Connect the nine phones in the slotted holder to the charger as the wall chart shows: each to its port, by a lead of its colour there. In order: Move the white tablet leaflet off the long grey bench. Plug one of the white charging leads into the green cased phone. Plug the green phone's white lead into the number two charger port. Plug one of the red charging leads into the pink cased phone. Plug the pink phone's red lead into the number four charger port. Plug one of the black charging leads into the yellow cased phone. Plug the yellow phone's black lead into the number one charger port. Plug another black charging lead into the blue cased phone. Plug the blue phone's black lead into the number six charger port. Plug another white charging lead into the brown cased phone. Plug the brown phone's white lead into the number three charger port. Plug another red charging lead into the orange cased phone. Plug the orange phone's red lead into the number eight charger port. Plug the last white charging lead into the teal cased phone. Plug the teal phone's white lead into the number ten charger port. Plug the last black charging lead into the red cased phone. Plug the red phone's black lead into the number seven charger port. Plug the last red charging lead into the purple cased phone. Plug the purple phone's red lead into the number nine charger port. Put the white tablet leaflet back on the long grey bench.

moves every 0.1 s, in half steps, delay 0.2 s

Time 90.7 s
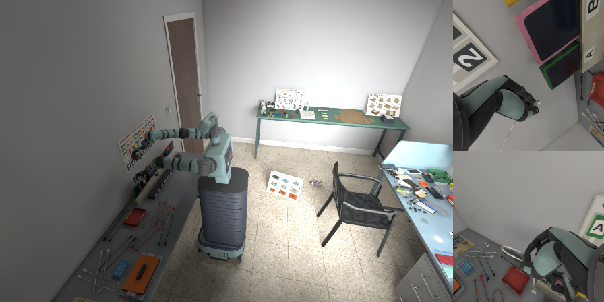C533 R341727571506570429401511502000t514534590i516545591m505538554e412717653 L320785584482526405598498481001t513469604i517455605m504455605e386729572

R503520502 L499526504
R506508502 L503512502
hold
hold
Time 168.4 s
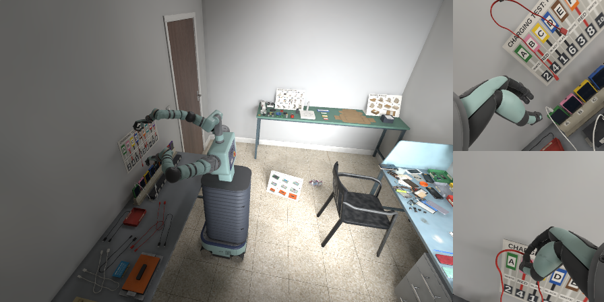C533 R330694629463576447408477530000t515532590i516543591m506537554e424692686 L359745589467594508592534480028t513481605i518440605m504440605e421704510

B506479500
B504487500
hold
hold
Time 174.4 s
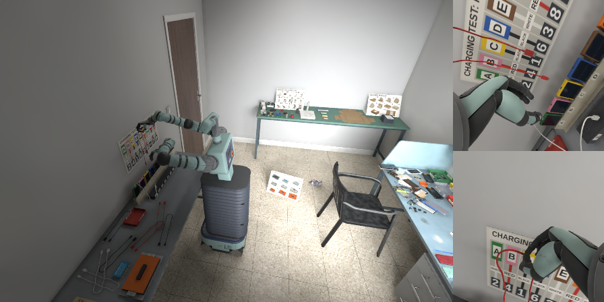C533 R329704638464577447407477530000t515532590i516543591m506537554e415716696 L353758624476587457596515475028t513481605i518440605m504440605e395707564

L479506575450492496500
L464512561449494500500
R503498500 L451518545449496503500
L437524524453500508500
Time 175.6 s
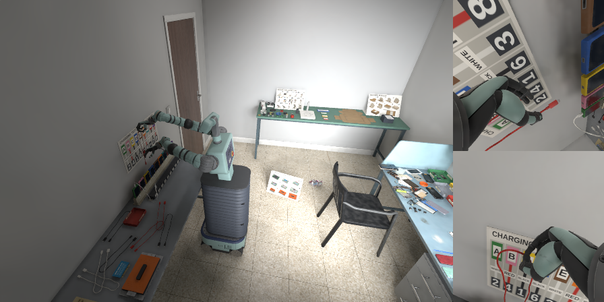C533 R329704638463577447407476530000t515532590i516543591m506537554e415716696 L331765642480531407598500479028t513481605i518440605m504440605e397729615

hold
hold
L500510490
L499522482
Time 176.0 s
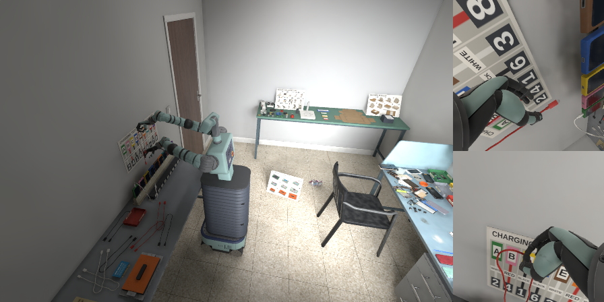C533 R329704638464577447407477530000t515532590i516543591m506537554e415716696 L331765642479531407598500478028t513481605i518440605m504440605e397729615

L496530473
L494530469
L495524468
L497512472
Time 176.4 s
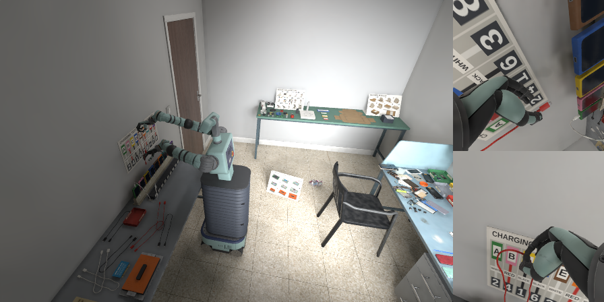C533 R329704638464577447407477530000t515532590i516543591m506537554e415716696 L329772637479530407598500478028t513481605i518440605m504440605e395732611

L501502483
hold
hold
hold
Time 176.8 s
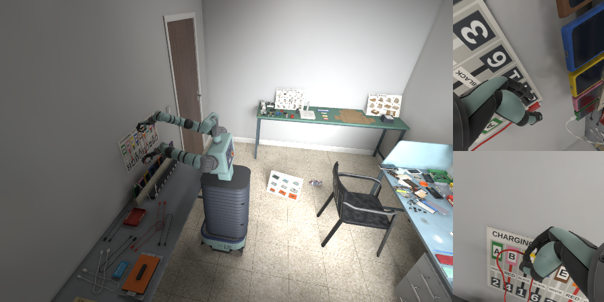C533 R329704638464577447407477530000t515532590i516543591m506537554e415716696 L328774633479531407598500478028t513481605i518440605m504440605e393732608

hold
hold
hold
L502498497t500496500i500503500m499503500
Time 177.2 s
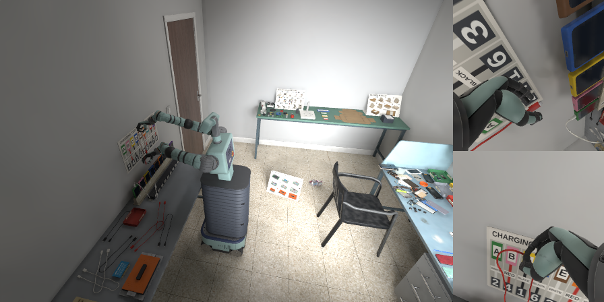C533 R329704638464577447407477530000t515532590i516543591m506537554e415716696 L328774633479531407598500478028t513481605i518440605m504440605e393732608

L504498495t500494499i500502500m499502500
Lt500496500m500502500
Lt500495500i500505500m500506500
Lt500496500
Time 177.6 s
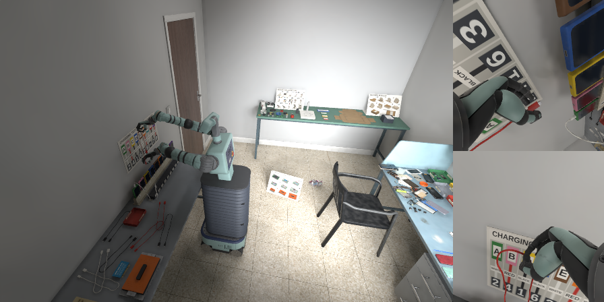C533 R329704638464577447407477530000t515532590i516543591m506537554e415716696 L328774633479531407598500478022t513477605i518442605m503442605e393732608

Lt500495500i500505500m500506500
Lt500495500i500505500m500506500
Lt500495500i500505500m500506500
Lt500495500i500505500m500506500
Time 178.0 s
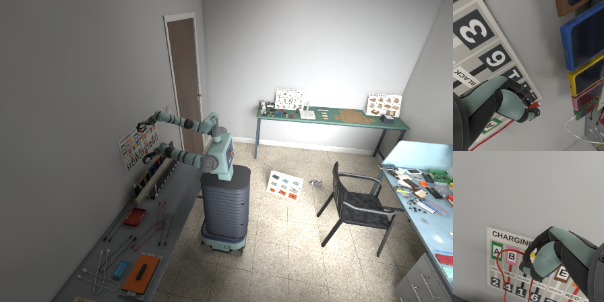C533 R329704638464577447407477530000t515532590i516543591m506537554e415716696 L328774633479531407598500478012t513473605i518448605m503449606e393732608

Lt500495500i500505500m500506500
Lt500500499m500501499
Lt500491497i500504498m500503498
Lt501484494i499508496m501505497
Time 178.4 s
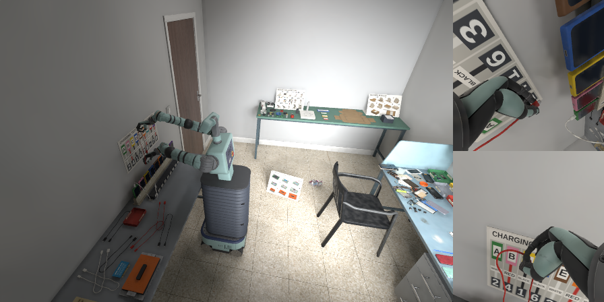C533 R329704638464577447407477530000t515532590i516543591m506537554e415716696 L328774633479531407598500478004t513470605i518453606m503455606e393732608

Lt502479492i499510495m501507497
hold
Li499511495m500508496
hold
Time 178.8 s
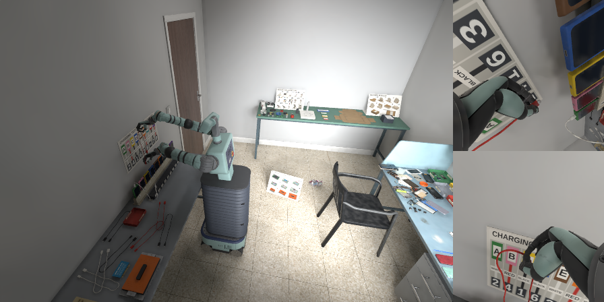C533 R329704638464577447407477530000t515532590i516543591m506537554e415716696 L328774633479531407598500478001t513467604i517453605m504454606e393732608

hold
R510506485497498498500 L500500490500502500500
R517518465495494493500 L499504479
R525534443495490491500 L495508465500502497500
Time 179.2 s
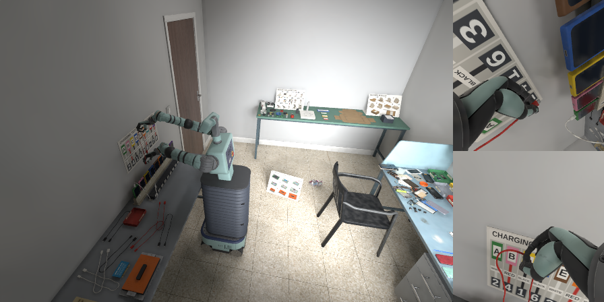C533 R330705637464576446407478529000t515532590i516543591m506537554e415716696 L328774632479531407598500478001t513468605i516453605m503455605e393731607

R530544424493488487500 L492512453500502497500
R534550412490486484500 L491516447500504497500
R537554409490484484500 L490516446500504497500
R539556409489482481500 L490514446500504497500
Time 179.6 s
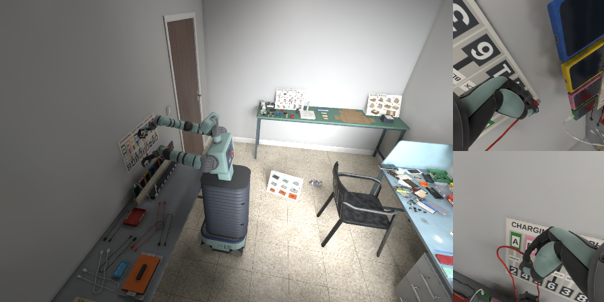C533 R335715621477576439403488522000t515532590i516543591m506537554e414721690 L326778623477530408597498475001t513468605i516453605m503455605e390730598

R538554410489484481500 L490514446498502496500e493498461
R536552416490484484500 L490514448498502496500e495500465
R532548428490486487500 L492516455500502497500e496502469
R525540446493490489500 L495522468e497514478
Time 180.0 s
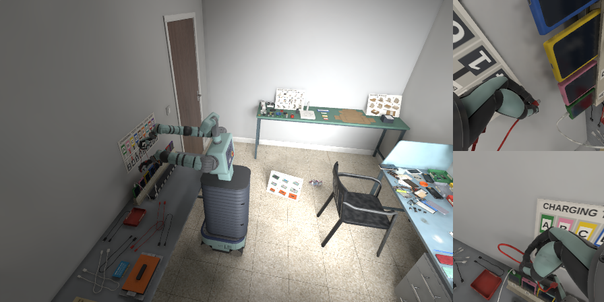C533 R343728601495572431401503510000t515532590i516543591m506537554e413727680 L323782611476530408596495473001t513468605i516453605m503455605e388729589

R518536468497494495500 L497528482500502500500e497522490
R510528487 L501530493t500481492m501506497
R506522499498500499500 L503530500
R505510504 L503516502
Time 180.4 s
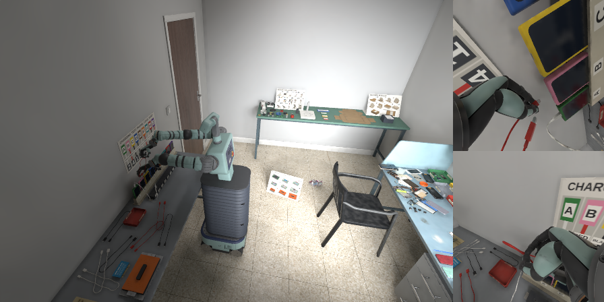C533 R347736592502570429400508505000t515532590i516543591m506537554e414732676 L321789606475531408596495472001t513468605i516453605m504455605e387733586

hold
hold
hold
L503496500
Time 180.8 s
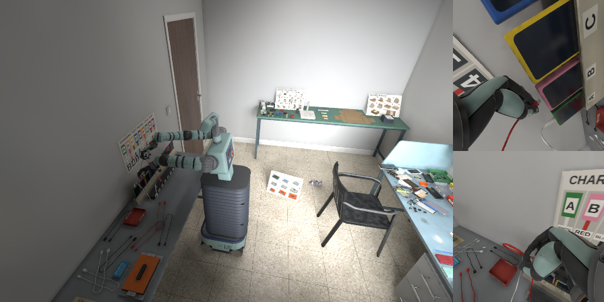C533 R347738592502570429400508505000t515532590i516543591m506537554e413733676 L321791606475530408596495472001t513468605i516453605m504455606e387734586

R503498502
L504498501500502497500t502472485i500517492m500510494
L507500501500506497500t503469483i500519491m500512494
L506502499498506499500m500512493
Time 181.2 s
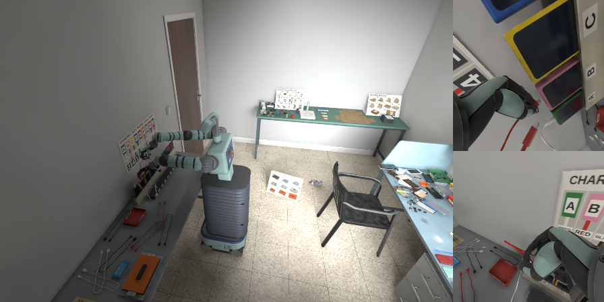C533 R347738592502570429400508505000t515532590i516543591m506537554e413733676 L321791606474531408596494471001t513467604i517453605m504455606e387734586

L504504498i497518491m499513493
L504506501500500503500m499514492
L504506501501500506500
L504506501502500507500
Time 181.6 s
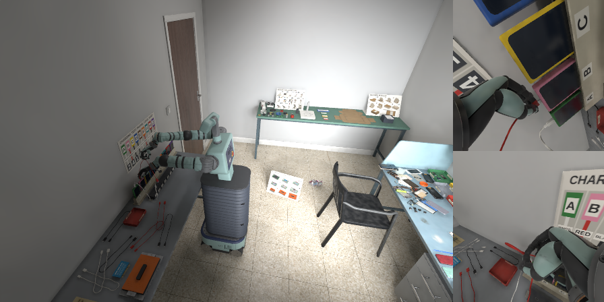C533 R347738592502570429400508505000t515532590i516543591m506537554e413733676 L321793606472530409595494469000t513467604i519454605m506454606e387735585

L503506500t505469482m503512493
L502506497500500503500
hold
L503504500
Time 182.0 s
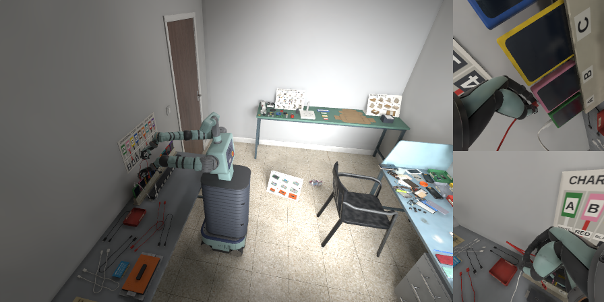C533 R347738592502570429400508505000t515532590i516543591m506537554e413733676 L322794606470530409595498468000t511466604i519454605m503453606e387736585

Lt506471484m500515492
hold
L506504499502500501500m499517491
L508504499503500505500
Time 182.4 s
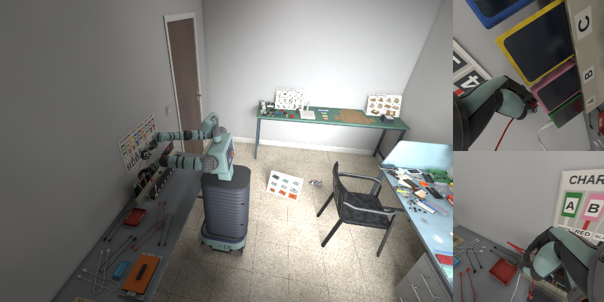C533 R347738592502570429400508505000t515532590i516543591m506537554e413733676 L321794606470529409595499468000t511466604i519454605m508452606e387736585

L508504499504500508500
L507506498t508471484
L507510498
L507512498
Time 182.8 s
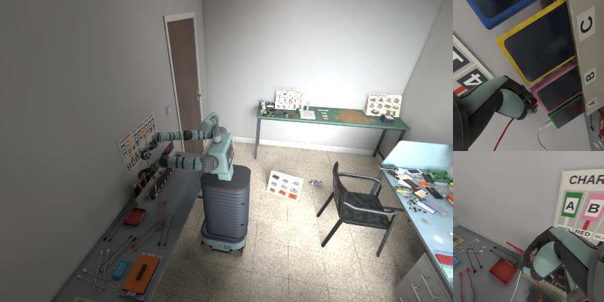C533 R347738592502570429400508505000t515532590i516543591m506537554e413733676 L322794606469529410595504468000t511466604i519454605m503453606e387736585

L504512498
L504512498
hold
Lt505470483i498520490m501513493
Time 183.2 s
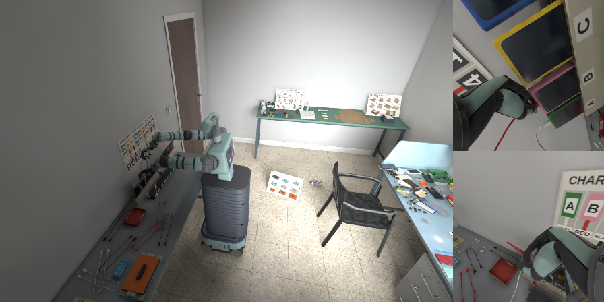C533 R347738592502570429400508505000t515532590i516543591m506537554e413733676 L322795606468529410595504468000t512466604i518453605m503453606e387737585

hold
Lt505475487i499516492m500511494
L503502500t503490497i500507498m498506498
L502494501t502501500i502500500m498500500
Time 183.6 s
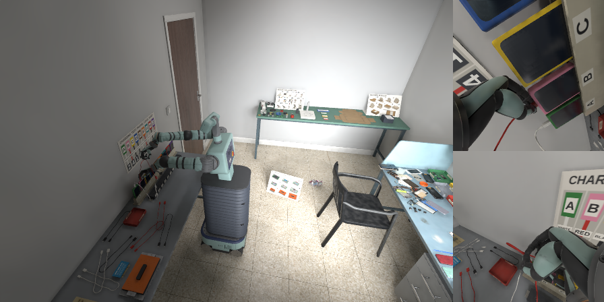C533 R347738592502570429400508505000t515532590i516543591m506537554e413733676 L322795606469529410595504468000t510466604i516453605m506453606e387737585

L502492501t502501500i504499500m499499500
L503492502t501501500i501498500m500498500
L507486513t501501500i501498500m500498500
L512478530t500505500i500495500m500495499
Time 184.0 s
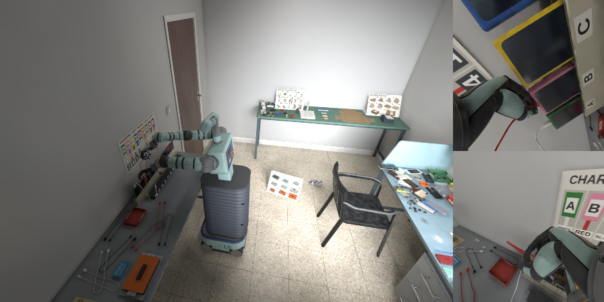C533 R347738592502570429400508505000t515532590i516543591m506537554e413733676 L322794606469530410595503468005t511469604i518451605m504451607e387737585

L525470536500496500500t501511500i500490500m500491499
L538464533501494498500t501511500m500491499e504478521
L561454526507488495500e506458512
L583444515509484492500e508442506
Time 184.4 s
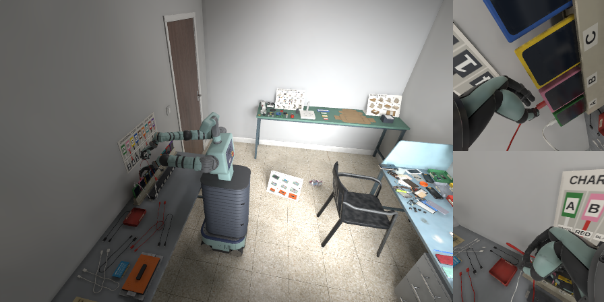C533 R347738592502570429400508505000t515532590i516543591m506537554e413733676 L327789612471531409595503470022t512477604i518442605m504443606e387733589

L591446491509488495500e510432487
L590456470508492496500
L573468466507496498500
L550482473504496498500
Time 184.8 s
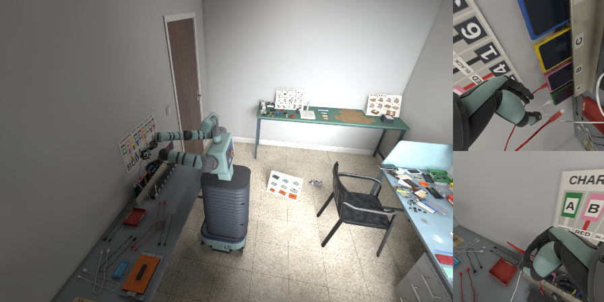C533 R347738592502570429400508505000t515532590i516543591m506537554e413733676 L345779611479538410597501477028t512481604i518440605m504440605e390718585

L524490486
L508494496
hold
L503498502500500500500
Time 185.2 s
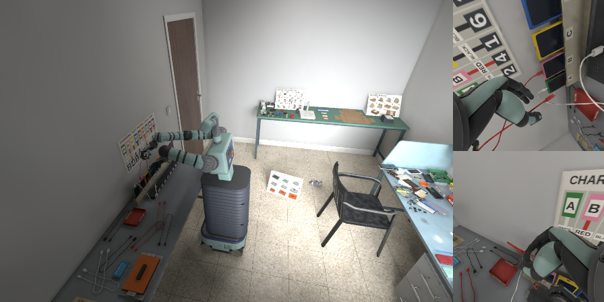C533 R347738592502570429400508505000t515532590i516543591m506537554e413733676 L352777607480540411598501478028t512481604i518440605m504440605e391712583

hold
R504496501 L503496500
L503496500
L507504498500508500500
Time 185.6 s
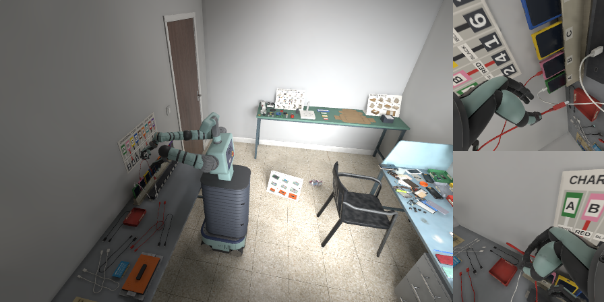C533 R347738592502570429400508505000t515532590i516543591m506537554e413733676 L352777607480540411598500478028t512481604i518440605m504440605e391712583

L511518493500520500500
L516530487500530500500
L519536482500538500500
L517532478500532500500
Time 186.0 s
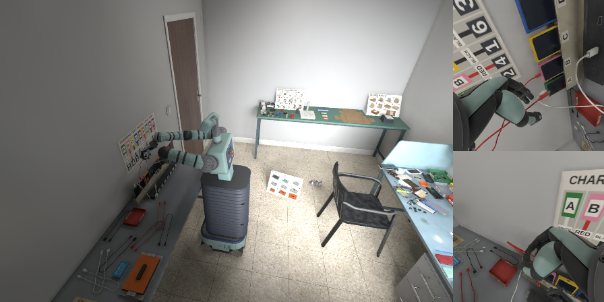C533 R347738592502570429400508505000t515532590i516543591m506537554e413733676 L353780606471540413595500468028t512481604i518440605m504440605e391713580

L514526476500514500500
L509518482e496522479
Le497512490
L504498501
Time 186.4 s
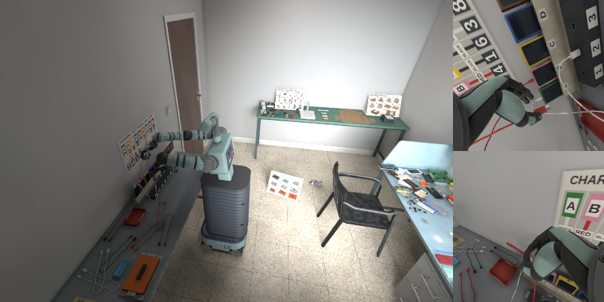C533 R347738591502570429400508505000t515532590i516543591m506537554e413733676 L355788601456541420588500452028t512481604i518440605m504440605e389720569

hold
hold
hold
hold
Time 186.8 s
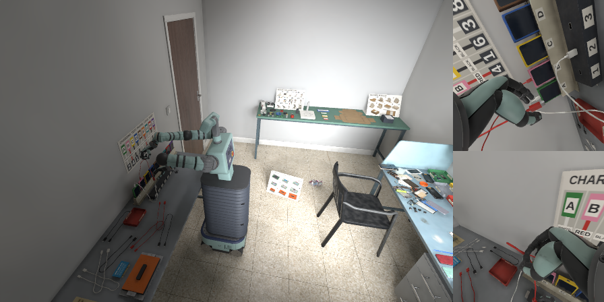C533 R347738592502570429400508505000t515532590i516543591m506537554e413733676 L355788601456540420588500452028t512481604i518440605m504440605e389720569

hold
L502496504
hold
hold
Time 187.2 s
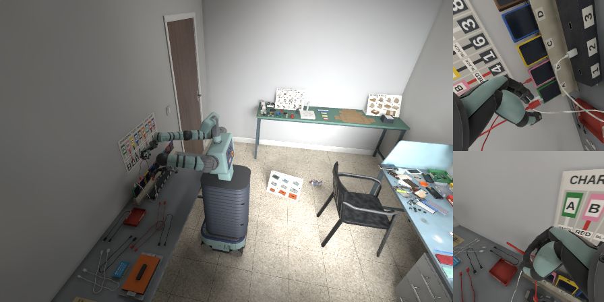C533 R347738592502570429400508505000t515532590i516543591m506537554e413733676 L355788601456541420588500452028t512481604i518440605m504440605e389720569

hold
hold
hold
hold
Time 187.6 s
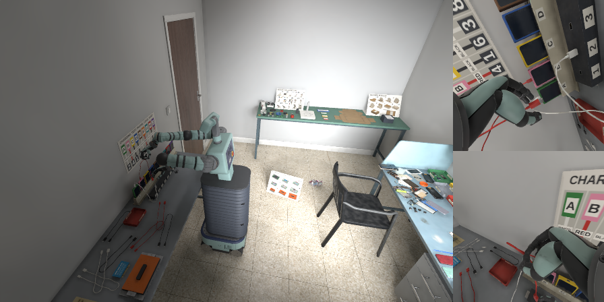C533 R347738592502570429400508505000t515532590i516543591m506537554e413733676 L355788601456541420588500452028t512481604i518440605m504440605e389720569

hold
hold
hold
hold
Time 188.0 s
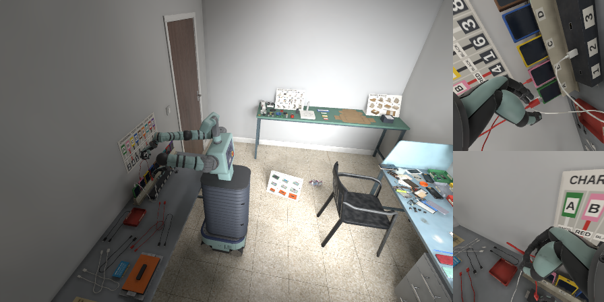C533 R347738592502570429400508505000t515532590i516543591m506537554e413733676 L355788601456541420588500452028t512481604i518440605m504440605e389720569

hold
L500498500t500497500i500503500m500503500
L497500500t501494499i500504499m500502499
L496500502t500498500i500502500m500502500
L498498503t500495499i500503499m500502499
